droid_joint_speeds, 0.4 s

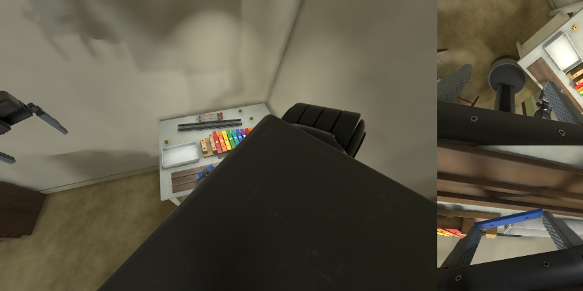R joints -18 7 -38 105 64 -36 -16, 361 -243 60, 66 -33 -68, 25 95 -21, 92. L joints 117 6 -109 71 -84 31 152, 590 102 503, 0 0 -100, 0 -100 0, 110. Torso joints 916. Base. Head -49 57. Camera 96 -53 818, 36 -41 -84, -75 -66 0

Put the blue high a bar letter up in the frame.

[-0.01, 0.24, -0.11, 0.13, -0.16, -0.07, -0.42, 0.20, 0.00, 0.00, 0.00, -0.01, 0.00, 0.00, 0.00, 0.00, 0.000, 0.000, 0.000, 0.000, 0.00, 0.00]
